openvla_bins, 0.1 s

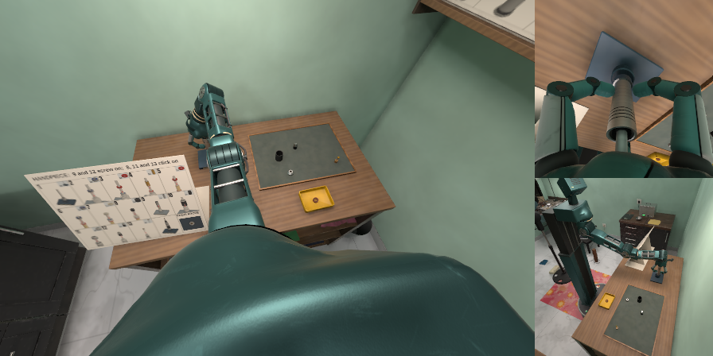R -252 -135 775, 0 52 86, 97 -20 12, 30, tips 0 -23 136, 20 12 136, -21 12 136. Base. Camera 1493, 0 -52 -86

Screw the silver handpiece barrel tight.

128 128 128 128 128 127 40 128 127 128 127 127 128 128 128 128 128 128 128
